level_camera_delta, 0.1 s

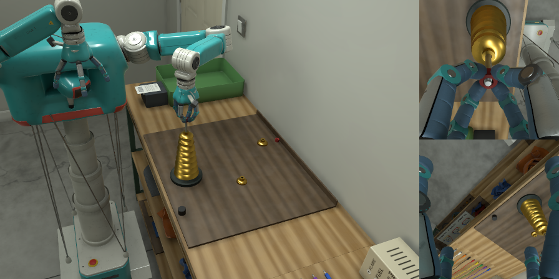R -359 546 1008, 0 100 0, 94 0 35, 126, tips 0 -73 123, 72 0 123, 0 72 123, -72 0 123. L -56 721 1093, 0 100 0, -41 0 -91, 12, tips 0 12 123, 13 0 123, 0 -13 122, -12 0 122. Base. Camera 998, 2 60 80, 100 -3 0

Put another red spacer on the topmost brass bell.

R500500500500500500500t500500500m500500500 L500527500500500500488t500492496i487502493m500511495r513502493 B500500500
